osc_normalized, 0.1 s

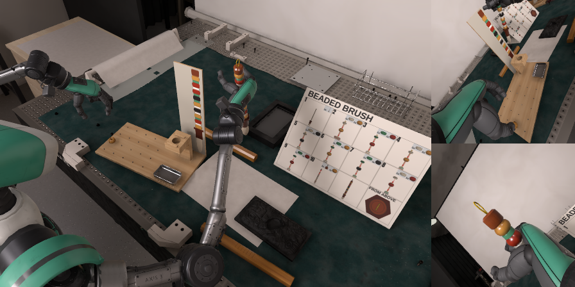R 755 -93 1183, 44 89 14, 84 -46 28, 16, tips 15 10 124, 21 42 65, 5 41 64, -14 37 64, -19 22 71. L 448 220 1034, 0 0 -100, -89 46 0, 56, tips 15 -11 124, 24 -82 125, 6 -82 125, -10 -40 66, -21 -39 59. Base. Camera 116 -598 1706, 52 47 -72, 66 -75 -1

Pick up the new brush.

[0.086, -0.003, -0.044, 0.017, -0.062, -0.035, 0.72, 0.000, 0.000, 0.000, 0.000, 0.000, 0.000, 0.000, 0.000, 0.000, 0.000, 0.000, 0.000, 0.000, 0.000, 0.000, 0.000, 0.000, 0.000, 0.000, 0.000, 0.000, -0.16, 0.000, 0.000, 0.000, 0.000, 0.000, 0.000, 0.000, 0.000, 0.000, 0.000, 0.000, 0.000, 0.000, 0.000, 0.000, 0.000, 0.000, 0.000]
